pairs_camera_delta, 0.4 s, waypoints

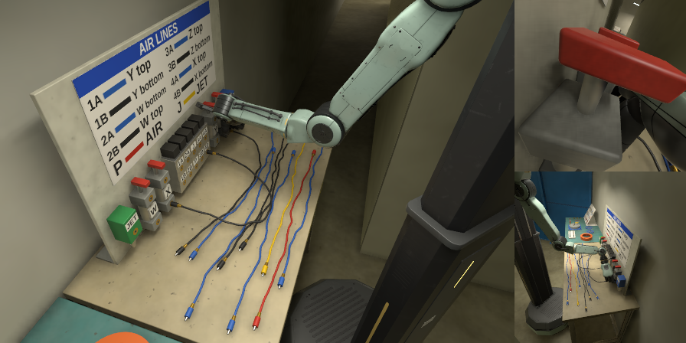R -112 -154 1284, -22 59 78, 43 -66 62, 0, tips 20 43 128, 25 69 131, 8 54 76, -14 52 67. Base. Camera 762, 0 -76 -66

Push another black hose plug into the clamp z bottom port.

position x=-1 y=+0 z=+0 rotation rx=-0.1 ry=+0.1 rz=-0.1 grip=+3 thumb thumb_x=+0 thumb_y=-3 thumb_z=+0 index index_x=-1 index_y=+3 index_z=+0 middle middle_x=+0 middle_y=+0 middle_z=+0 ring ring_x=+0 ring_y=+0 ring_z=+0 | base forward=+0 left=+0 turn_left=+0.0
